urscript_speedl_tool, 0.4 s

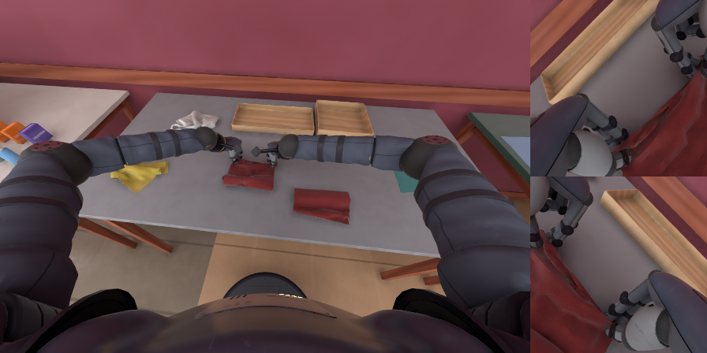R 29 567 476, -6 100 0, -20 -1 98, 0, tips 15 38 126, 25 51 126, 6 52 126, -10 40 66, -21 39 59. L -117 567 499, 6 100 -1, -41 1 -91, 0, tips 15 -35 125, 24 -50 125, 7 -49 126, -10 -40 65, -21 -39 59. Base. Head 0 54. Camera 584, 0 81 58, 100 0 0

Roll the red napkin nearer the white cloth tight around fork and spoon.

speedl(in_tool([0.005, -0.010, -0.032, 0.00, 0.00, 0.00]), a=5) # right
rq_move(255) # right
set_thumb([0.003, 0.017, -0.006]) # right
set_index([-0.004, -0.009, -0.006]) # right
set_middle([-0.002, -0.008, -0.005]) # right
set_ring([0.000, 0.001, -0.012]) # right
set_little([0.004, 0.001, -0.009]) # right
speedl(in_tool([0.006, 0.012, -0.033, 0.00, 0.00, 0.00]), a=5) # left
rq_move(255) # left
set_thumb([0.000, -0.008, -0.003]) # left
set_index([-0.001, 0.003, -0.002]) # left
set_middle([0.000, 0.003, -0.002]) # left
set_ring([0.000, 0.000, -0.007]) # left
set_little([0.003, -0.001, -0.007]) # left
set_base([0.000, 0.000, 0.000])
set_head([0.00, 0.00])
